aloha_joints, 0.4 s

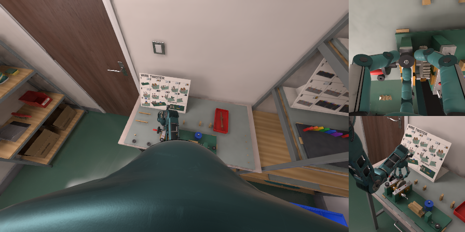R joints -7 8 92 27 -70 135, 469 96 121, 0 0 -100, -65 -76 0, 30, tips 0 -23 151, 21 12 152, -19 11 151. Torso joints 841. Base. Camera 96 5 919, 50 3 -87, 7 -100 0
[-0.123, 0.140, 1.599, 0.476, -1.224, 2.360, 0.20, 0.000, -0.023, 0.151, 0.021, 0.012, 0.152, -0.019, 0.011, 0.151, 0.841, 0.000, 0.000, 0.000]

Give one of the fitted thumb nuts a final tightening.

[-0.066, 0.283, 1.399, 0.695, -1.628, 1.671, 0.23, 0.000, -0.024, 0.152, 0.022, 0.013, 0.152, -0.022, 0.013, 0.152, 0.841, 0.000, 0.000, 0.000]
